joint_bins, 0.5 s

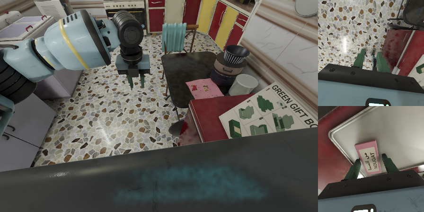R joints 73 88 -110 60 127 -53 57, 231 -730 19, 6 13 -99, -98 19 -4, 63. L joints 100 14 -84 85 87 -96 68, 478 26 273, 7 2 -100, -5 -100 -2, 34. Torso joints 513. Base. Head -8 52. Camera 93 -11 609, 61 -9 -79, -14 -99 0

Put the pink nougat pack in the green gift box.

128 127 128 127 128 127 128 136 128 128 128 128 128 128 128 79 128 128 128 128 128 128
